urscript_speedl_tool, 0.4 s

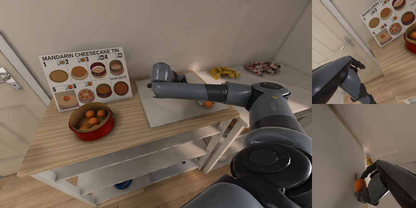R 141 406 530, 53 85 -7, 32 -12 94, 21, tips 15 19 123, 25 68 125, 6 45 64, -13 42 57. L -577 363 190, 0 100 0, 47 0 -88, 66, tips 17 11 123, 28 -100 125, 6 -44 75, -13 -40 67. Base. Head -28 43. Camera 517, 0 68 73, 100 0 0

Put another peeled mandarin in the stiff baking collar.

speedl(in_tool([0.140, -0.136, -0.139, -0.09, 0.02, -0.15]), a=5) # right
rq_move(241) # right
set_thumb([0.000, 0.000, 0.000]) # right
set_index([0.000, 0.000, 0.000]) # right
set_middle([0.000, 0.000, 0.000]) # right
set_ring([0.000, 0.000, 0.000]) # right
speedl(in_tool([0.000, 0.000, 0.000, 0.00, 0.00, 0.00]), a=5) # left
rq_move(78) # left
set_thumb([0.000, 0.000, 0.000]) # left
set_index([0.000, 0.000, 0.000]) # left
set_middle([0.000, 0.000, 0.000]) # left
set_ring([0.000, 0.000, 0.000]) # left
set_base([0.000, 0.000, 0.000])
set_head([0.00, 0.00])
